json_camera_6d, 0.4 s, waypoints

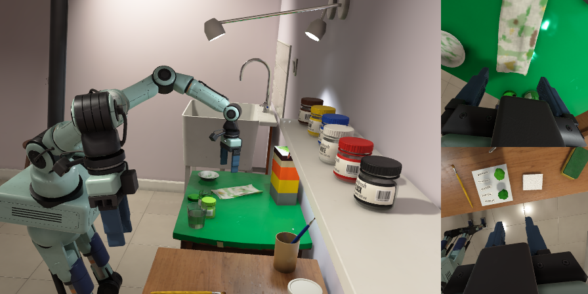R -183 156 758, 11 95 29, -4 29 -96, 39. L 35 76 1713, -6 96 29, 42 29 -86, 90. Camera 668, 6 -95 -29
{"right": {"position": [-0.183, 0.156, 0.758], "rotation": [0.993, -0.097, -0.071, -0.040, 0.291, -0.956], "gripper": 0.039}, "left": {"position": [0.035, 0.076, 1.713], "rotation": [0.906, -0.070, 0.418, 0.420, 0.287, -0.861], "gripper": 0.090}}

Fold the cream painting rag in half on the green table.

{"done": true}
